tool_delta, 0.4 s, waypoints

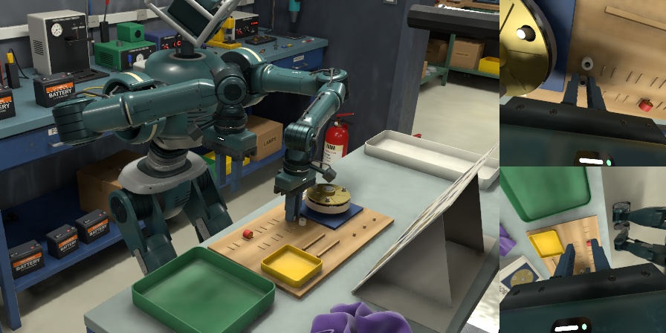R -26 505 996, 0 100 0, -76 0 65, 30. L 133 666 1147, 0 100 0, -65 0 -76, 16. Base. Camera 1575, 2 42 91, 100 -4 0

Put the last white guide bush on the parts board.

R500500500 L500500501500500500513 B500500500
